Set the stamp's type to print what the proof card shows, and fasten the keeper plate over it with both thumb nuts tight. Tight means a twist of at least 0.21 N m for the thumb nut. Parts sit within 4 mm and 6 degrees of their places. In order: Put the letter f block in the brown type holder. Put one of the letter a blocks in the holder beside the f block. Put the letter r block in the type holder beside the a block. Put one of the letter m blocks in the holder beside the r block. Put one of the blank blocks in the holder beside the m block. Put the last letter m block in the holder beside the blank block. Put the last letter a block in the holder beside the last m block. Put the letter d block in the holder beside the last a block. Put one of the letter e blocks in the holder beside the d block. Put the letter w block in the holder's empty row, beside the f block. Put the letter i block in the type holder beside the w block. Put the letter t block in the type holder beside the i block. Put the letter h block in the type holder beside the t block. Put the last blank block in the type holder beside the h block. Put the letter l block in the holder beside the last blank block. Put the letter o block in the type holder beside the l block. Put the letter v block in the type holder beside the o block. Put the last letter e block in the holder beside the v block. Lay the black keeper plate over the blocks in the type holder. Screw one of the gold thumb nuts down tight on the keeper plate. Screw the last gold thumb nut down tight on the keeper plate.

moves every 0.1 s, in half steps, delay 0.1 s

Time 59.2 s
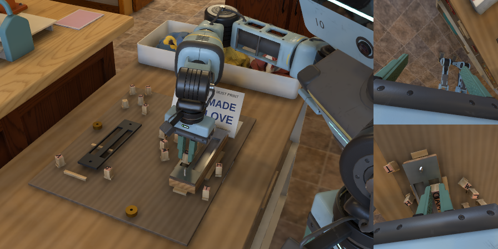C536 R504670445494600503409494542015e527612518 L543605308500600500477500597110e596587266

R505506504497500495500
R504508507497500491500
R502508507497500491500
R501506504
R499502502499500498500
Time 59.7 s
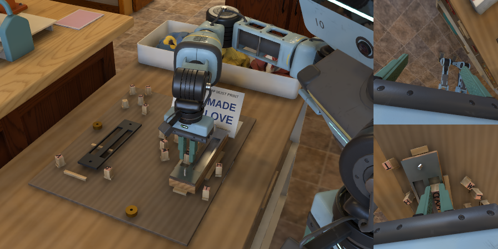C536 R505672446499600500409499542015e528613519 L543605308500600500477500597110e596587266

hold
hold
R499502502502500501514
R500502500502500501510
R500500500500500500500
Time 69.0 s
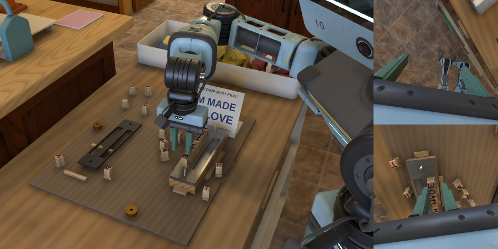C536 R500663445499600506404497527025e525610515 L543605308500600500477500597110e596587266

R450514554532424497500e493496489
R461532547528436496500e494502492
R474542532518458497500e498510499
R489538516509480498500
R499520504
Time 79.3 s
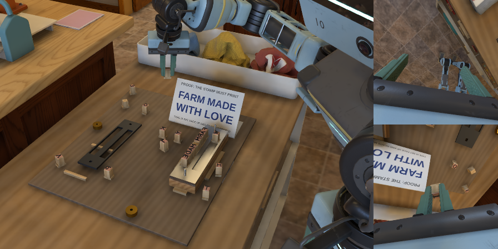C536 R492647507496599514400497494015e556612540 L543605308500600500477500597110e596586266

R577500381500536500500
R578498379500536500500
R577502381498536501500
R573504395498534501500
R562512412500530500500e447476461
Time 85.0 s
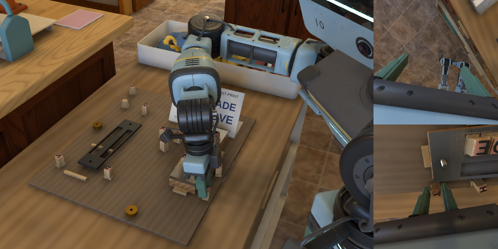C536 R515678423513599496528500596025e516613501 L543605308500600500477500597110e596587266

hold
hold
R500498500
R499488502500500500494
R499472502500498500500
R502448509500492500500
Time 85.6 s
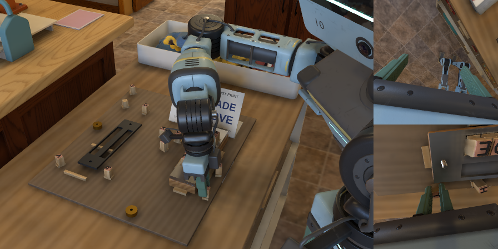C536 R515677423513599496528500596015e516612502 L543605308500600500477500597110e596587266

R504428520499482502500e513462519
R506442543501454504500e521466533
R510470566502424507500
R510490578505408506500
R510496584505400506500
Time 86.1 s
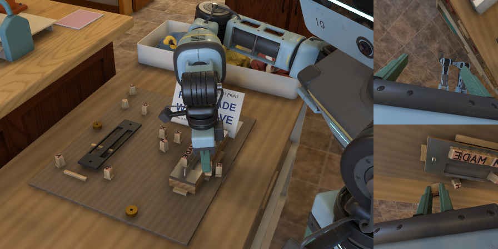C536 R516664432510599500494500600015e521607509 L543605308500600500477500597110e596587266

R514500588508396502500
R514502586510398501500e546506555
R510502570509416498500e541500544
R505502554507436496500
R501508532505462497500
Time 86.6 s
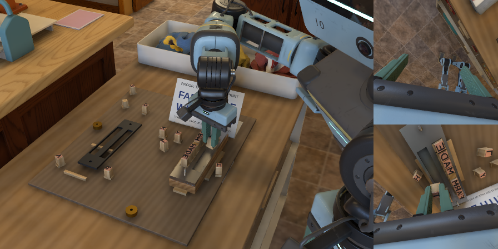C536 R519664454502599513418494557015e532609523 L543605308500600500477500597110e596587266

R500518513
R499524502
R500522500500500500500
R500514500
hold
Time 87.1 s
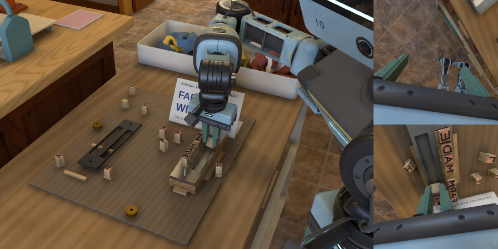C536 R520669459501599515410494542015e535611526 L543605308500600500477500597110e596587266

hold
hold
R500504500
R501508502500498500500
R504508501
R506504500
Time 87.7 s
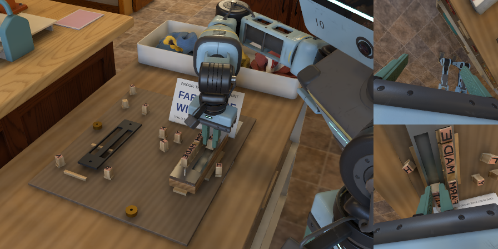C536 R520670459501599515409494542015e535612526 L543605308500600500477500597110e596587266

R503504503499500498500
R503508505497500491500
R502508507497500491500
R501506504498500493500
hold
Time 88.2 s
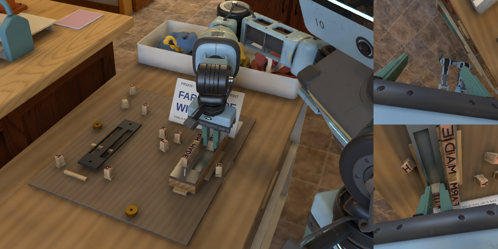C536 R520671460504599513409499542015e536612527 L543605308500600500477500597110e596587266

hold
R500502500500500500514
R500502500500500500510
hold
hold
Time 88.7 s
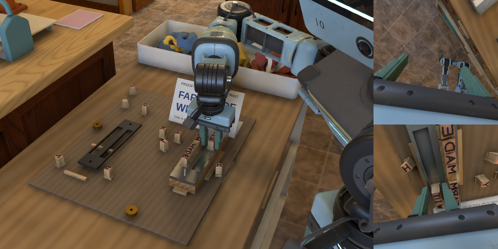C536 R520672460506599513409500542025e537613527 L543605308500600500477500597110e596587266

R500498500
R500486500
R500470500500502500500
R499440496499508502500
R499420489499520504500
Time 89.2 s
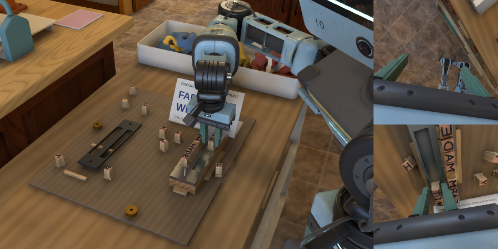C536 R520668460506599513409500542025e537612527 L543605308500600500477500597110e596587266

R502434478498548508500e493468489
R506464466495576509500e489472486
R508500459495592511500
R509532455493596510500
R509562455493594508500
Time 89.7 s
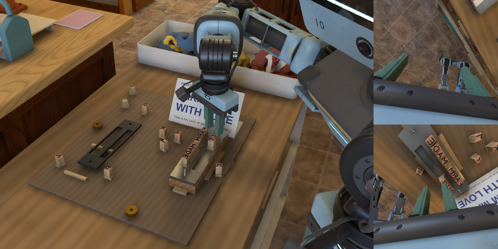C536 R521657452503600506451496587025e533606524 L543605308500600500477500597110e596587266

R509580457491590508500e477524479
R507568471493566504500e486518485
R505540485495538503500e493510494
R502518494498516501500e498508499
hold
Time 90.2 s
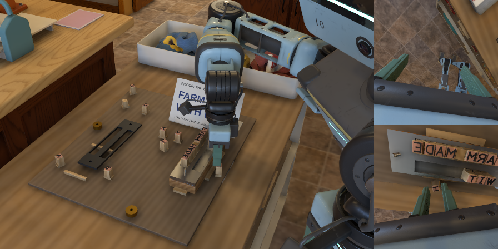C536 R523672444500600500507500600025e529610520 L543605308500600500477500597110e596586266

R499500502500500500500
hold
hold
R502508501500496500500
R504518499500492500500
R502524501
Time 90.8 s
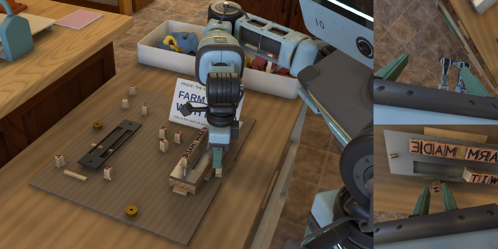C536 R523674444500600500507500600025e529612520 L543605308500600500477500597110e596587266

R500526500
R500520500
R500510500500500500485
hold
hold
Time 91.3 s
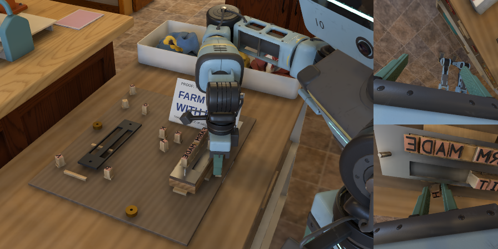C536 R524679444500600500506500600015e529614520 L543605308500600500477500597110e596587266

hold
hold
R501488498500500500494
R501468498500498500500
R499438502499488502500
R496416507501476502500
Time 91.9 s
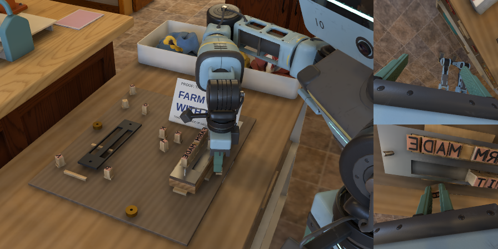C536 R524674443500600500504500600015e530611521 L543605308500600500477500597110e596587266

R490430518504446501500e517468511
R484458526504416501500e520482516
R480482532503402503500e525498522
R481494534505400504500
R485500531505410504500
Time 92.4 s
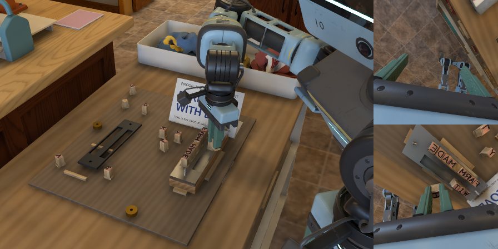C536 R520661450497600501441497581015e535607526 L543605308500600500477500597110e596587266

R486502525506422502500
R491516516504448501500
R496534507502476501500
R498542501
R498536499500498500500
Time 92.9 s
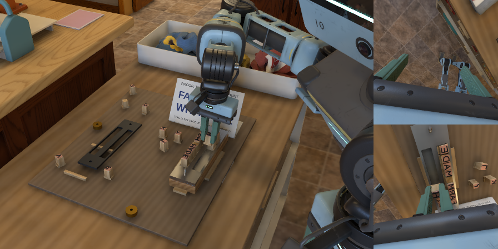C536 R518665454495600503410494543015e538611528 L543605308500600500477500597110e596587266

R498524499
hold
hold
R503502505
R506504508
